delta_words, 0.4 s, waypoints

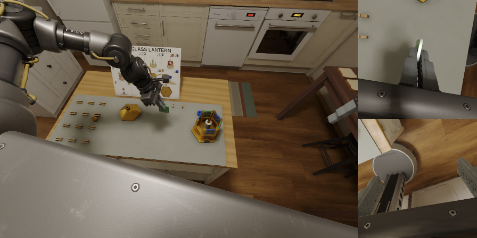R 456 317 177, 0 100 0, 97 0 -26, 110. L -73 539 390, 40 91 -8, -19 0 -98, 4. Base. Head 15 59. Camera 750, 0 86 51, 100 0 0

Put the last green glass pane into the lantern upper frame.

R right 0 L right 101 up 2 near 26 cw 30 close 4 B500500500 E499500
